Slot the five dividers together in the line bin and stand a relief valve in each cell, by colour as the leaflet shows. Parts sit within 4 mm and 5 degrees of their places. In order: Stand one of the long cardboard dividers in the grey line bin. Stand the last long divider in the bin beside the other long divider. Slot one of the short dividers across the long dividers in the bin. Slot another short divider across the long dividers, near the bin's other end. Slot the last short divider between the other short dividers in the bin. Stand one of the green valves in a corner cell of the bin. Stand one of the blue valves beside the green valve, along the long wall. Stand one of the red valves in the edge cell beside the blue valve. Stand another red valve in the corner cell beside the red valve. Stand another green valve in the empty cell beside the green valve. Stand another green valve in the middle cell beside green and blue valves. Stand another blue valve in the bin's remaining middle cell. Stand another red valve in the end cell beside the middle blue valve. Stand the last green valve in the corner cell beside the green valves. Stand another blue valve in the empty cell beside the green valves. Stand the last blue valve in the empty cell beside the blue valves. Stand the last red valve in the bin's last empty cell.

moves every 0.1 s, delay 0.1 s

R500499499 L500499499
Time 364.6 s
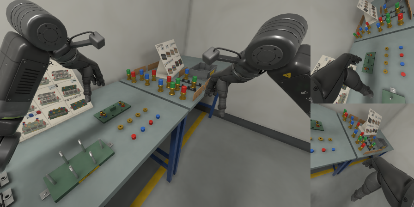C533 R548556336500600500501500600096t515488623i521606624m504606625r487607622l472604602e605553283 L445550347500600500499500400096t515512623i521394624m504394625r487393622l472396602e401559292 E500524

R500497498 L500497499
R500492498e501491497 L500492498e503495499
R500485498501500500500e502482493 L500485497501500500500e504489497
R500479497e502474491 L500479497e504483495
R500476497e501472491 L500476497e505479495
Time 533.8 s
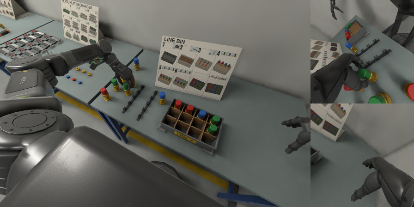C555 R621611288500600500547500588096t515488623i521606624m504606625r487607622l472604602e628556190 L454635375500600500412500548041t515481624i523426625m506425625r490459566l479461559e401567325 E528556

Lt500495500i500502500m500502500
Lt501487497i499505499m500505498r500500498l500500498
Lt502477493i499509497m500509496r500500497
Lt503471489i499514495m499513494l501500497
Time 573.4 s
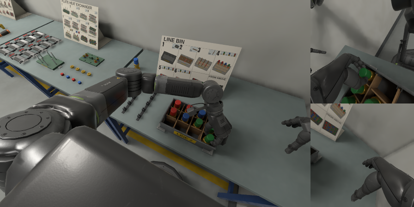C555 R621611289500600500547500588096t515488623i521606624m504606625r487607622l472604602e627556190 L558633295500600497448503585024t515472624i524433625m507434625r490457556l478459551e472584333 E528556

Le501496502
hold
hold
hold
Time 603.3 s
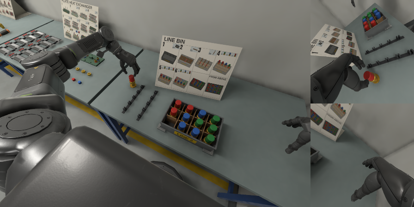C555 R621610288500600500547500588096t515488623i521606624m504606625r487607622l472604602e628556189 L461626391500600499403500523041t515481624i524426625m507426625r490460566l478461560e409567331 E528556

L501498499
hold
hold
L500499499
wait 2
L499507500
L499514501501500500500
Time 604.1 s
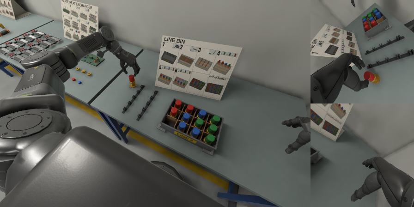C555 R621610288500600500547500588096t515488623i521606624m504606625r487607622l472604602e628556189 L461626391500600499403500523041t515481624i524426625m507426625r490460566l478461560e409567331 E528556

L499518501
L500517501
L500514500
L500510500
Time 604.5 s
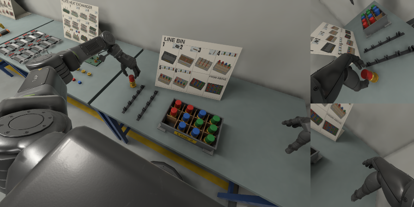C555 R621610288500600500547500588096t515488623i521606624m504606625r487607622l472604602e628556189 L461633392500600500403500523041t515481624i524426625m507426625r490460566l478461560e411570331 E528556

L500505499
hold
hold
hold
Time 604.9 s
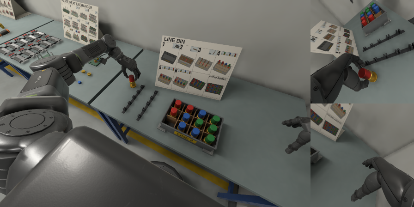C555 R621610288500600500547500588096t515488623i521606624m504606625r487607622l472604602e628556189 L461635392500600500403500523041t515481624i524426625m507426625r490460566l478461560e411571331 E528556

hold
Lt500495500i500506500m500505500
Lt500489500i500511500m500511500
Lt501496500i500502500m500501500r500500499l501500500
Lt501486497i499505498m499505498r500499498l501499498
Lt503476492i498510497m499509496r500500497
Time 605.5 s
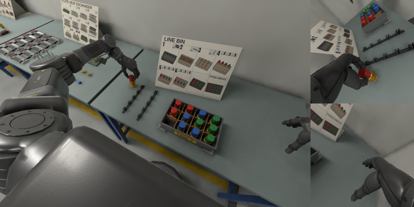C555 R621610288500600500547500588096t515488623i521606624m504606625r487607622l472604602e628556189 L461635392500600500403500523029t515476624i524432625m507431625r490460566l479461559e411571331 E528556

Lt503470489i498514496m499513495r500500497l501500497
Lt503473490i498515495r500500497l501500498
Lt503472490i498517495m500514495r500500497l500500498
L500495499r500500497l500500498
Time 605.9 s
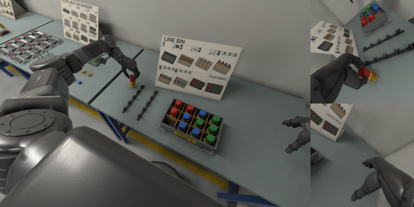C555 R621610288500600500547500588096t515488623i521606624m504606625r487607622l472604602e628556189 L461635391500600500403500523024t515471623i524432625m505433624r490460562l479460556e411571331 E528556

L500489499r500500497l500500498
L502481496r500499497l500499498
L507473491500498500500e487486496
L515470480500497500500t502474490i498515495m500512495r500499498l500499498
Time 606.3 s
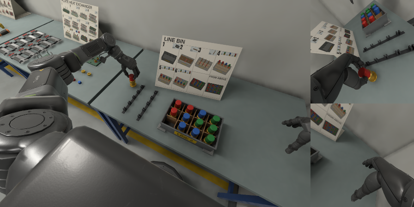C555 R621610288500600500547500588096t515488623i521606624m504606625r487607622l472604602e628556189 L461631390500600500403500522024t515472624i524433625m506433624r490460559l478460553e409568330 E528556

L523472467500496500500
L530478456500496500500t502475491i498514496m500512496r500499498l500499498
L532483453500496500500
L534486452500496499500r500499499
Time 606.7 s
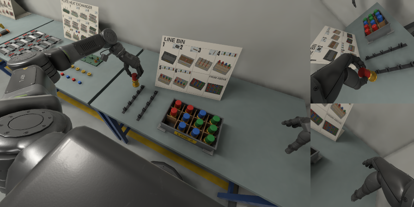C555 R621611288500600500547500588096t515488623i521606624m504606625r487607622l472604602e628556189 L471622378500600500401499517024t515472624i524433625m506433625r490459557l478459551e400564325 E528556

L534488453500496499500r500498499
L535488454499496499500
L535488454499495500500t502476492e497495499
L535488454500495500500e503497503
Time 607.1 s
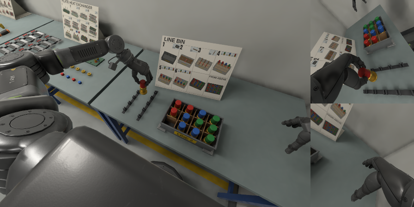C555 R621611288500600500547500588096t515488623i521606624m504606625r487607622l472604602e628556190 L484617360500600500401500511024t515472624i524433625m506433625r490457556l478458551e397562323 E528556

L535488453500496500500e505498505
L534488454500496499500
L534489454499496499500t502477492i498512496m500511495
L534489454499495499500
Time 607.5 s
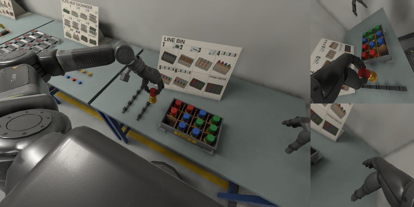C555 R621611289500600500547500588096t515488623i521606624m504606625r487607622l472604602e628556190 L498613342500600501400500506024t515472624i524433625m506433625r490457556l478458551e400562326 E528556

L534489453499496500500m500511496
L532491456500496500500t503476492
L528493461500496500500
L521498471
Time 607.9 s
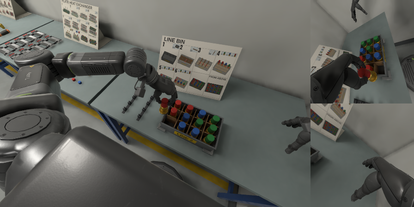C555 R621611288500600500547500588096t515488623i521606624m504606625r487607622l472604602e628556190 L511610324500600500400500500024t515472624i524433625m506433625r490457556l478458551e411567332 E528556

L512503483500498499500
L505507492
L500508497
L499506499
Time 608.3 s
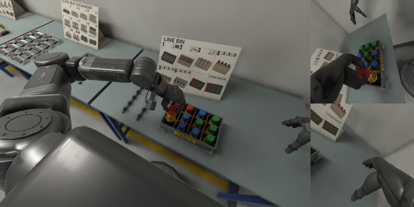C555 R621611289500600500547500588096t515488623i521606624m504606625r487607622l472604602e627556190 L516612318500600500400500497024t515472624i524433625m506433625r490457556l478458551e414570333 E528556

L498503500500500500500
L499500500
hold
hold
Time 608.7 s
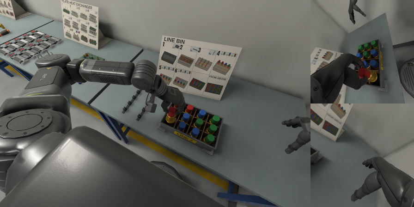C555 R621611289500600500547500588096t515488623i521606624m504606625r487607622l472604602e628556190 L515613318500600500400500497024t515472624i524433625m506433625r490457556l478458551e414570333 E528556

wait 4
L498498500
hold
hold
hold
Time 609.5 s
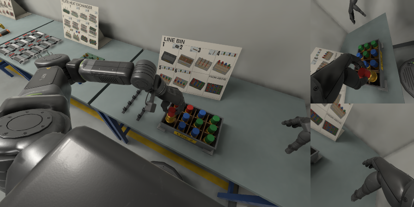C555 R621611288500600500547500588096t515488623i521606624m504606625r487607622l472604602e628556190 L515613318500600500400500497024t515472624i524433625m506433625r490457556l478458551e414570333 E528556

L499508499501500499500
L498518499503500499500
L497531499e496511494
L498538500e497513494
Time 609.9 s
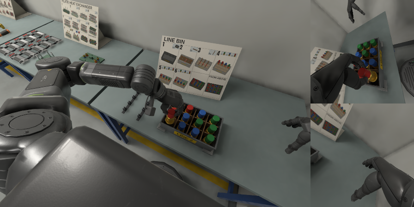C555 R621611289500600500547500588096t515488623i521606624m504606625r487607622l472604602e628556190 L515620318501600503400501498024t515472624i524433625m506433625r490457556l478458551e413573331 E528556

L499537500
L499529500
L499519500
L499511500
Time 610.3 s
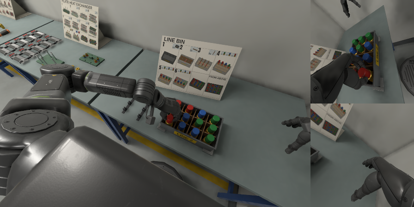C555 R621611288500600500547500588096t515488623i521606624m504606625r487607622l472604602e628556190 L515632318501600503400501498024t515472624i524433625m506433625r490457556l478458551e413578329 E528556

L499504500
hold
hold
hold
hold
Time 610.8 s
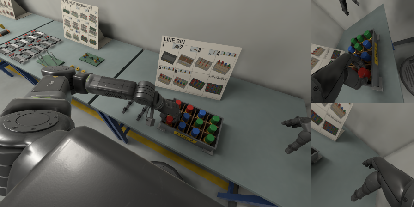C555 R621611289500600500547500588096t515488623i521606624m504606625r487607622l472604602e628556190 L515634318501600503400501498024t515472624i524433625m506433625r490457556l478458551e413578329 E528556

L500500499t501488497i498507499m500506498
Lt501500500i500501500m500501500
Lt500501500i500499500m500499500
L499498499t500501500i500498500m500498500
L499493499t500501500i500498500m500497500
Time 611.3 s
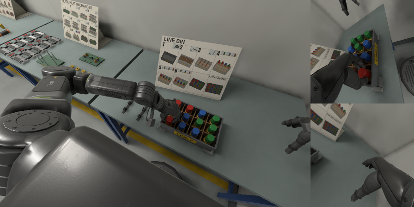C555 R621611289500600500547500588096t515488623i521606624m504606625r487607622l472604602e628556190 L515634318501600503400501497028t515475624i524432625m506432625r490457556l478458551e413579329 E528556

L499486500500499499500t500502500i500497500m500497500
L497476507500496500500t500505500i500496500m500495500r500502504l500501503
L495470517499492500500m500497500
L493467533499486500500r500502507l501502506
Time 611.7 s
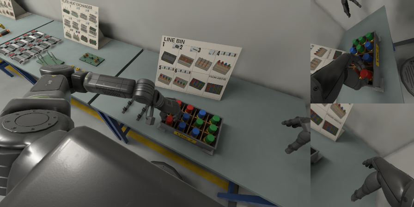C555 R621611289500600500547500588096t515488623i521606624m504606625r487607622l472604602e628556190 L514628319501600503400502494036t515478624i524428625m506427625r490458558l478459552e412575330 E528556

L490470546499482500500r500500504
L488472553499480501500r500500504l500500503
L487473554499480501500l500500502
L488475551499481500500r500500502
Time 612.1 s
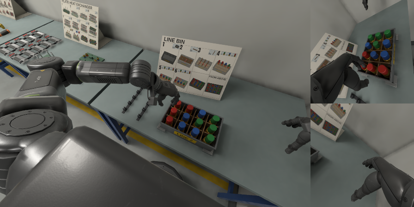C555 R621611289500600500547500588096t515488623i521606624m504606625r487607622l472604602e628556190 L511616337500600501404501471038t515480624i524427625m506426625r490459563l478460557e409568330 E528556

L489479546499483500500
L492487535499486500500r500501501l501500501
L495495522500490500500e501495502
L498499510500494500500r500501501
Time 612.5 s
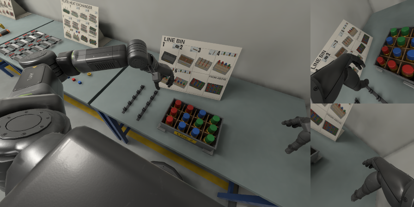C555 R621611288500600500547500588096t515488623i521606624m504606625r487607622l472604602e628556190 L507609353500600500413500451038t515480624i524427625m506426625r490459565l479461559e408566331 E528556

hold
hold
hold
hold
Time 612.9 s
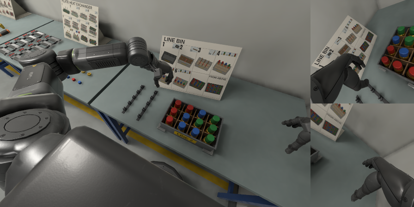C555 R621611288500600500547500588096t515488623i521606624m504606625r487607622l472604602e628556190 L507609355500600500415500447038t515480624i524427625m506426625r490460566l479461559e408565331 E528556

L499499500
hold
hold
hold
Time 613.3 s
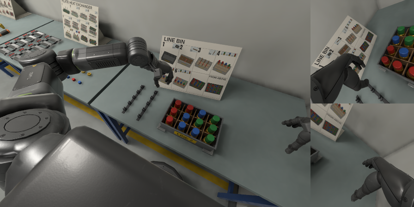C555 R621611288500600500547500588096t515488623i521606624m504606625r487607622l472604602e628556190 L507609355500600500415500448038t515480624i524427625m506426625r490460566l479461559e408565331 E528556

hold
hold
hold
hold
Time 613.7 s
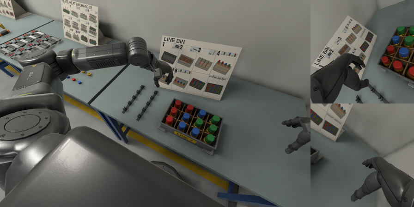C555 R621611288500600500547500588096t515488623i521606624m504606625r487607622l472604602e628556190 L507609355500600500415500448038t515480624i524427625m506426625r491460566l479461559e408565331 E528556

done
